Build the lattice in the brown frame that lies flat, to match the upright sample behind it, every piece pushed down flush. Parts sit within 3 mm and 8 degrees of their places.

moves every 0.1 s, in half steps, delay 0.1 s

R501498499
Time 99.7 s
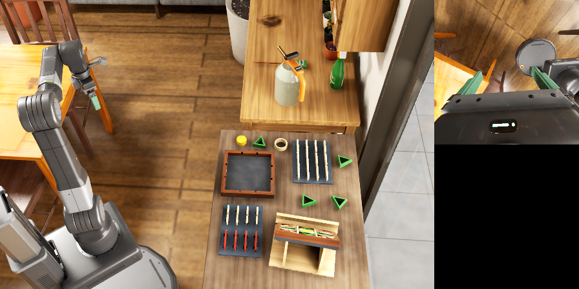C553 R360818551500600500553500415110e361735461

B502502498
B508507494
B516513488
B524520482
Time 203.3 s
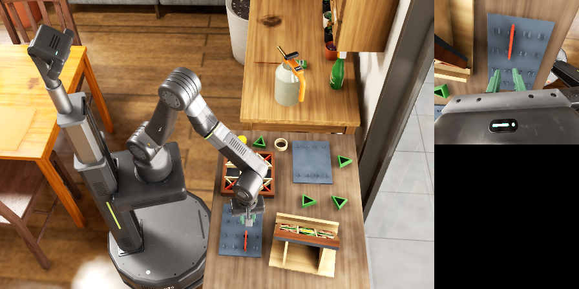C553 R503868437500600501400500497026e456746486

R489510436500524500500
R492514463500514500500
R496508487497506500500
R500502497497502500500
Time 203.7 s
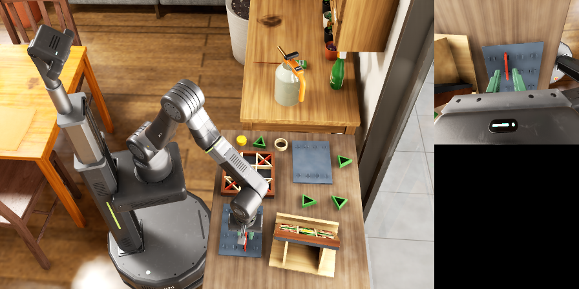C553 R501871427500600501400500509026e458749480

hold
hold
R497512503
R497524503
R497528503
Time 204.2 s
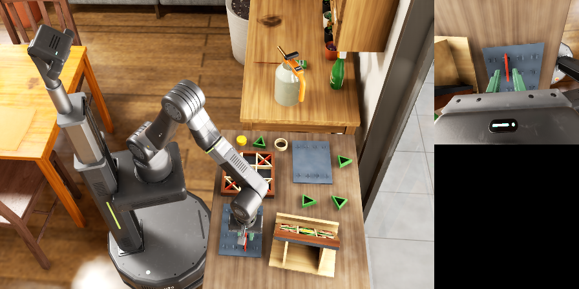C553 R501873427500600500400500510026e459750479

R497524500500500500474
R499516501
R499508501
hold
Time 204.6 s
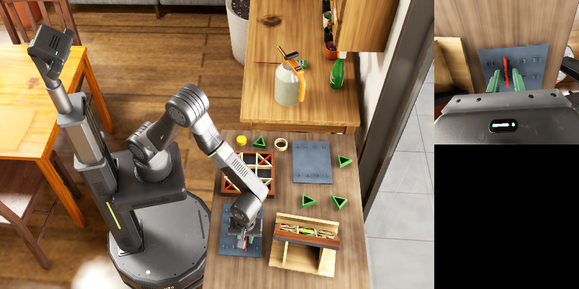C553 R501877427500600500400500510026e461752478

hold
hold
hold
hold
hold
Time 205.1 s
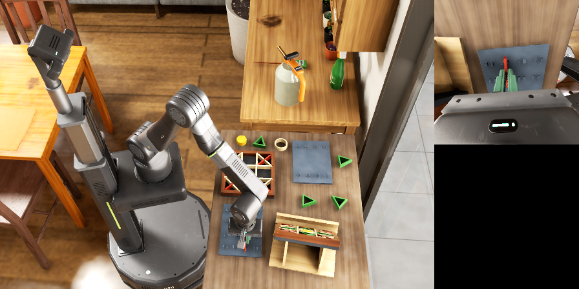C553 R501878427500600500400500510005e461752477

hold
R500470506
R498442516500498500500
R495442549500488500500
R493462585500478500500
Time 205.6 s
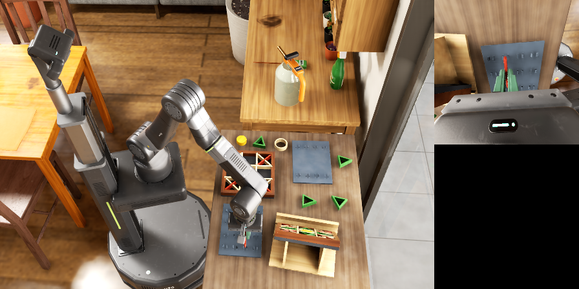C553 R501870429500600500400500508005e458749480

R491482603500474500500
R489494607501472501500
R489500607503472500500
R489500607501472499500
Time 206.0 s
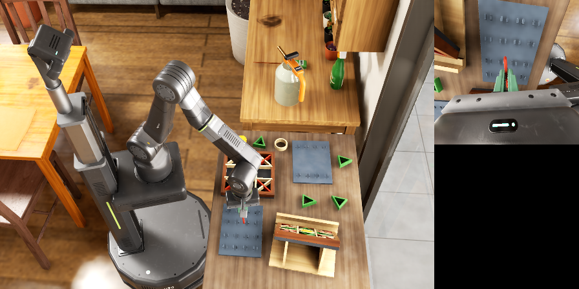C553 R499867451500600500401500488005e452743493

R491500606500472500500
R491500606500472500500
R491500609503472500500
R489500610503472500500
